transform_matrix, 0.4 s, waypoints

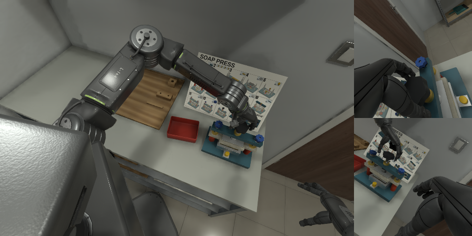R 542 -189 251, -10 26 -96, 72 68 12, 81, tips 13 -10 103, 18 89 104, 3 90 105, -11 90 102, -24 88 86. L 585 101 203, -2 1 -100, -90 45 2, 66, tips 13 0 105, 20 -79 106, 5 -79 105, -8 -34 55, -18 -33 50. Base. Camera 187 -57 753, 29 47 -83, 88 -47 4
right matrix: -0.688 0.719 -0.096 0.542 0.679 0.685 0.264 -0.189 0.256 0.116 -0.960 0.251; gripper: 0.081; thumb: 0.013 -0.010 0.103; index: 0.018 0.089 0.104; middle: 0.003 0.090 0.105; ring: -0.011 0.090 0.102; little: -0.024 0.088 0.086
left matrix: -0.445 -0.895 -0.016 0.585 -0.895 0.445 0.012 0.101 -0.004 0.019 -1.000 0.203; gripper: 0.066; thumb: 0.013 0.000 0.105; index: 0.020 -0.079 0.106; middle: 0.005 -0.079 0.105; ring: -0.008 -0.034 0.055; little: -0.018 -0.033 0.050
base: 0.000 0.000 0.000

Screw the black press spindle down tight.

right matrix: -0.688 0.720 -0.096 0.543 0.679 0.685 0.264 -0.189 0.256 0.116 -0.960 0.250
left matrix: 0.568 -0.823 -0.003 0.587 -0.823 -0.568 0.009 0.099 -0.010 -0.002 -1.000 0.204; gripper: 0.067; ring: -0.008 -0.033 0.055
